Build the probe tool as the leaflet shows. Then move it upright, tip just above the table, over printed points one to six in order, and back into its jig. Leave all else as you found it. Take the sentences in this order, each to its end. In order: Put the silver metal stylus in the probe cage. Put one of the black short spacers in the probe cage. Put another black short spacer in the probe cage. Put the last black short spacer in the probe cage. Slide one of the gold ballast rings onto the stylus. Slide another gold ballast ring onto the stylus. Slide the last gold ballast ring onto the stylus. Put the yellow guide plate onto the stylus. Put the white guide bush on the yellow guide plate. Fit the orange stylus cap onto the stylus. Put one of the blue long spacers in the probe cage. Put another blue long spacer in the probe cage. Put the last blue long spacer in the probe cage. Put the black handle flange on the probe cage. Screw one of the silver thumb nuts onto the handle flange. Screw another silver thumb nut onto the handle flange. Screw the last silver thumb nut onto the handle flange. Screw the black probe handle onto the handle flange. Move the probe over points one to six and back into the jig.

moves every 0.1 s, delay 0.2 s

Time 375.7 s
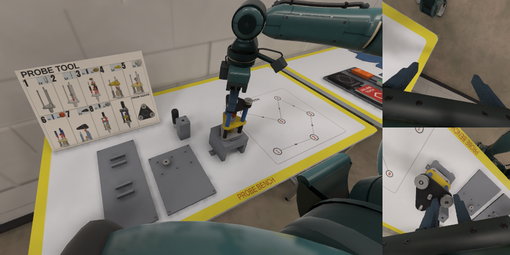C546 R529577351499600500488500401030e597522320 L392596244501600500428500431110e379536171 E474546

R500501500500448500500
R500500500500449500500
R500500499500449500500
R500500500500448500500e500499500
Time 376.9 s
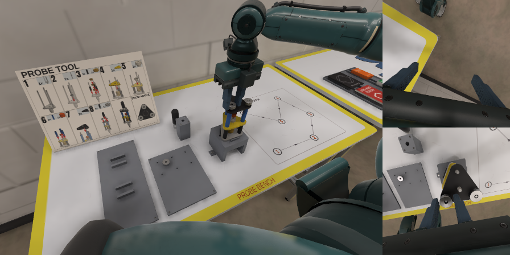C546 R528578351500600499589501545030e597524320 L392596244501600500428500431110e379536171 E474546

hold
R500500500500500500500
R500500500500501500470
hold
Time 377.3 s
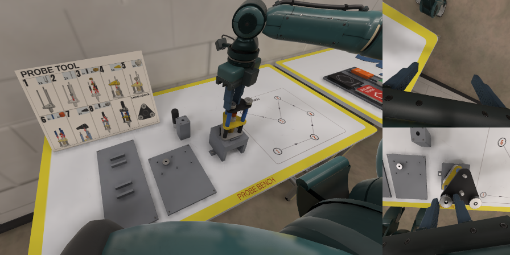C546 R528577351499600499574501567030e597524320 L392595244501600500428500431110e379536171 E474546

R500500500500500500500
hold
hold
hold
R500500500500506500500
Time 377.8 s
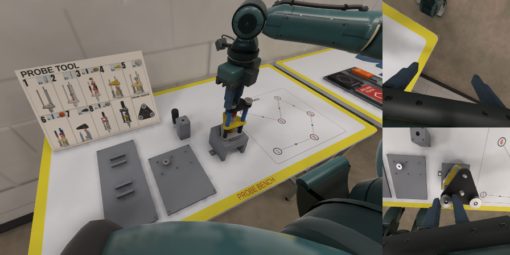C546 R528577351500600499575501567024e597524320 L392595244501600500428500431110e379536171 E474546

R500500500500515500500
R500500500500526500500
R500500500500536500500
R500500500500544500500e500496500
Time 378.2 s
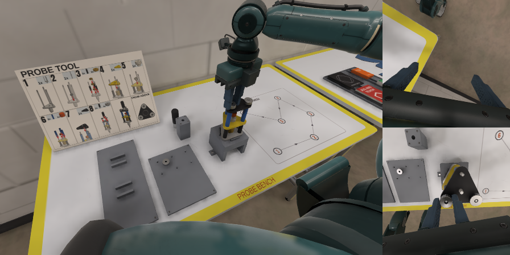C546 R528577351499600499581501558024e597524320 L392595244501600500428500431110e379536171 E474546

R500500500500549500500
R500500500500552500500
R500500500500552500500
R500500500499552500500e499497500
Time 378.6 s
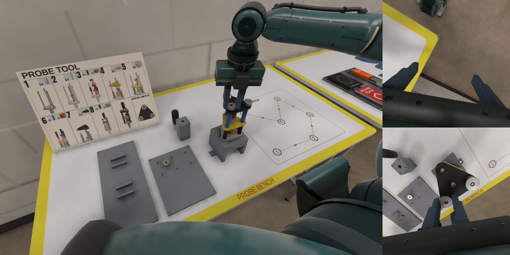C546 R528579351499600500600501500024e597524320 L392596244501600500428500431110e379536171 E474546

R500500500499552500500
R500500500500551500500
R500500500500551500500
R500500500500552500500e499497500
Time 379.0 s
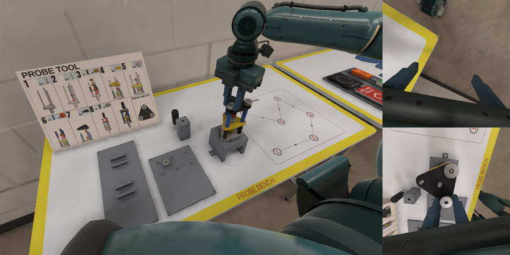C546 R529578351499600500565501424024e597524320 L392596244501600500428500431110e379536171 E474546

R500500500500552500500
R500500500499552500500
R500500500499551500500
R500501500500551500500e499496500
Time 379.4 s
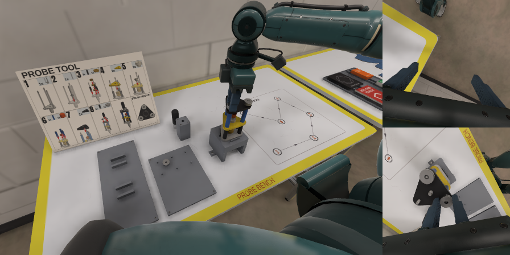C546 R529578351499600501494501400024e597523320 L392596244501600500428500431110e379536171 E474546

R500501500500552500500
R500500500499552500500
R500500500499552500500
R500500500500552500500e500497499
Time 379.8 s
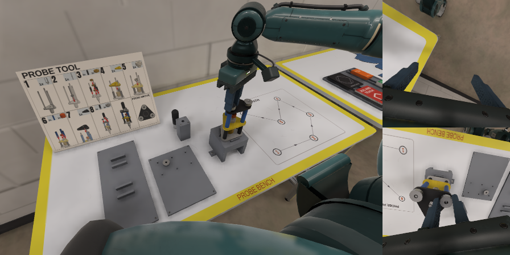C546 R529579350500600501426501432024e597523320 L392597244501600500428500431110e379536171 E474546

R500500500500551500500
R500500500500551500500
R500500501500552500500
R500500501500552500500e500497500
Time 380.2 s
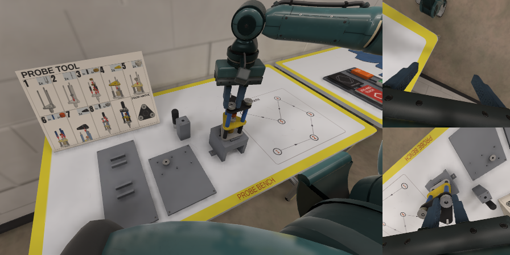C546 R528578350501600500400501493024e597521320 L392596244501600500428500431110e379536171 E474546

R500500501500552500500
R500500501500552500500
R500500501500551500500
R500500501500547500500e500497499
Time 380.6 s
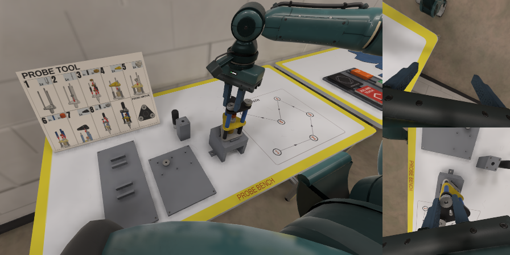C546 R528579350501600500423501564024e597522320 L392597244501600500428500431110e379536171 E474546

R500500500500542500500
R500500500500531500500
R500500500500520500500
R500500500500510500500
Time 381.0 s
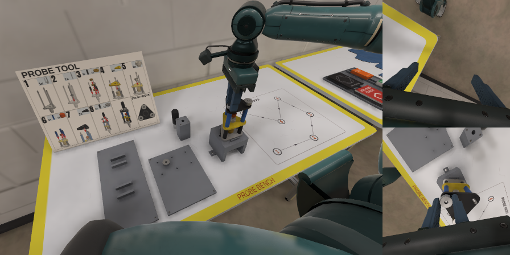C546 R527578351500600499488501599024e597520320 L392596244501600500428500431110e379536171 E474546

hold
hold
R500500500500500500514
R500500500500500500506
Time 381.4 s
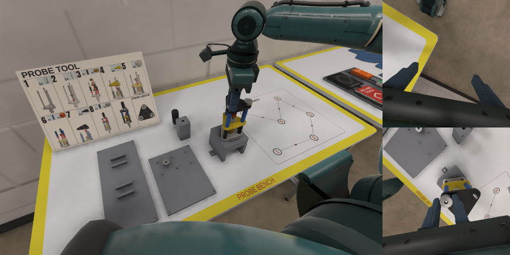C546 R527578351500600499501501600024e597521320 L392596244501600500428500431110e379536171 E474546

hold
hold
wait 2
R500500500500499500500
R500501500500493500500
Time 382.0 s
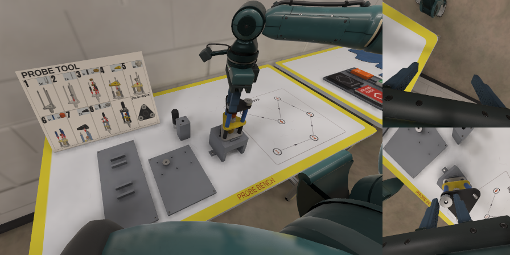C546 R527578351500600499501501600030e597521320 L392596244501600500428500431110e379536171 E474546

R500501500500486500500
R500500500500474500500
R501500500500464500500e500498499
R501500500500456500500
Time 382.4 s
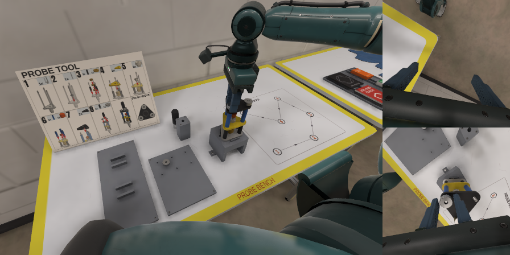C546 R527578351500600499486501599030e597521320 L392596244501600500428500431110e379536171 E474546

R500499500500451500500
R500500500500449500500
R500500501500448500500e500500501
R500500500500448500500
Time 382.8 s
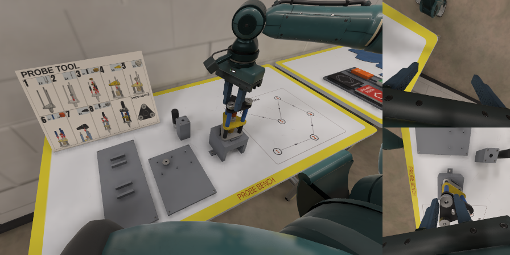C546 R528578350501600500428501569030e597521320 L392596244501600500428500431110e379536171 E474546

R499500500500448500500
R499501500500449500500
R499500500500449500500e500500500
R500500500500448500500
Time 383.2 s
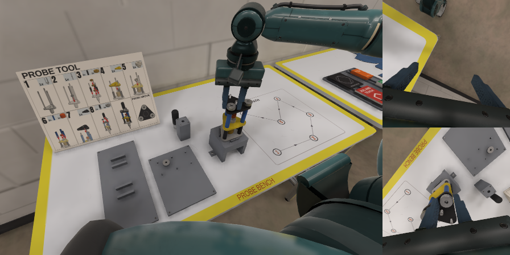C546 R528579350500600500400500508030e597522320 L392597244501600500428500431110e379536171 E474546

R500500500500448500500
R500500500500449500500
R501500500500449500500e501499499
R500500500500448500500
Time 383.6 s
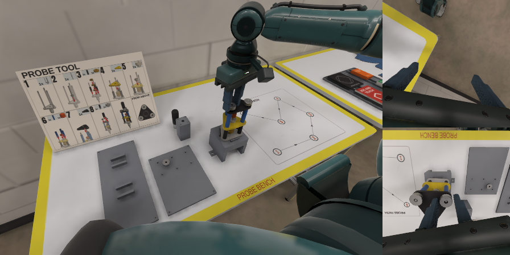C546 R528579350500600500429500430030e597523320 L392596244501600500428500431110e379536171 E474546

R499500500500448500500
R500501500500448500500
R501501500500449500500e501500499
R501500500500449500500
